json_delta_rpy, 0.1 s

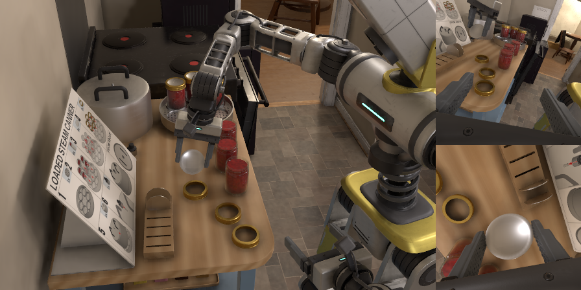R 427 -252 159, 18 0 -98, 89 -42 17, 63. L 292 104 178, 0 -99 -17, -100 0 0, 94. Base. Camera 721 654 891, -30 -75 -59, -93 37 1

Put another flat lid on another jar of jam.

{"right": {"position": {"x": -19.2, "y": -7.6, "z": 0.7}, "rotation": {"roll": 6.1, "pitch": -2.7, "yaw": -0.9}, "grip": 0.54}}
